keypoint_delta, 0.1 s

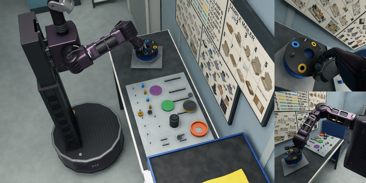R -82 1460 1491, 0 100 0, 97 0 -26, 34, tips 13 16 104, 20 62 105, 5 62 105, -9 34 55, -19 34 49. Base. Camera 1577, -5 78 62, 100 7 0

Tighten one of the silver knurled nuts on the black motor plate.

R500500500502500480496500522t500500500i500500500m500500500r500499501l501500501 B500500500
